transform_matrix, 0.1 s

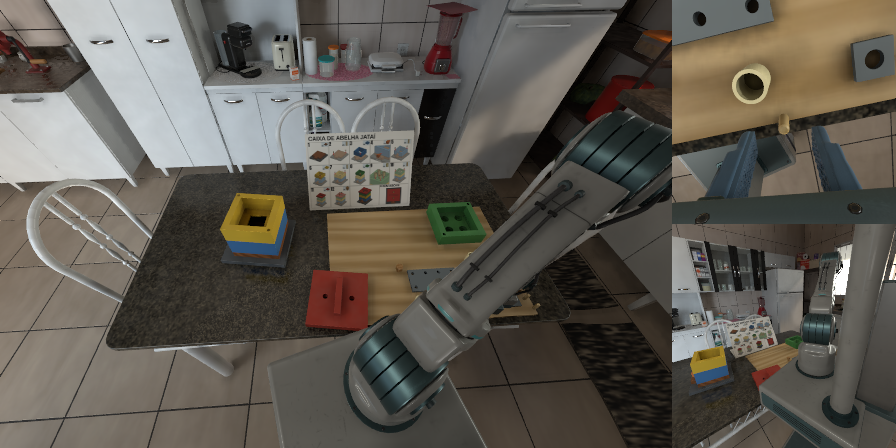R 155 -361 69, 0 0 -100, -39 -92 0, 44. Base. Camera -4 125 838, 60 -21 -77, -32 -95 0
matrix: 0.921 -0.390 -0.005 0.155 -0.390 -0.921 0.000 -0.361 -0.005 0.002 -1.000 0.069; gripper: 0.044
base: 0.000 0.000 0.000

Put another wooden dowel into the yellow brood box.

matrix: 0.921 -0.390 -0.005 0.155 -0.390 -0.921 0.000 -0.361 -0.004 0.002 -1.000 0.050
